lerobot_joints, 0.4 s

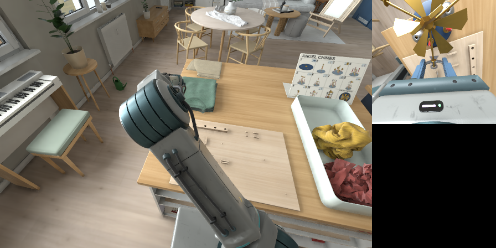R joints -67 44 -49 95 38 60 112, 506 303 199, -1 0 -100, 96 -28 -1, 43. Torso joints 613. Base. Head 10 48. Camera 1 164 783, 66 12 -74, 17 -99 0
{"j1.pos": -67.3, "j2.pos": 44.5, "j3.pos": -49.4, "j4.pos": 95.0, "j5.pos": 38.5, "j6.pos": 59.6, "j7.pos": 111.6, "grip.pos": 39, "t1.pos": 613.4, "forward.pos": 0.0, "left.pos": 0.0, "turn_left.pos": 0.0, "pan.pos": 9.9, "tilt.pos": 48.1}

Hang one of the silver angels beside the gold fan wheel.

{"j1.pos": -67.6, "j2.pos": 46.2, "j3.pos": -49.9, "j4.pos": 93.4, "j5.pos": 39.9, "j6.pos": 60.2, "j7.pos": 111.6, "grip.pos": 30, "t1.pos": 614.4, "forward.pos": 0.0, "left.pos": 0.1, "turn_left.pos": 0.0, "pan.pos": 9.9, "tilt.pos": 48.0}
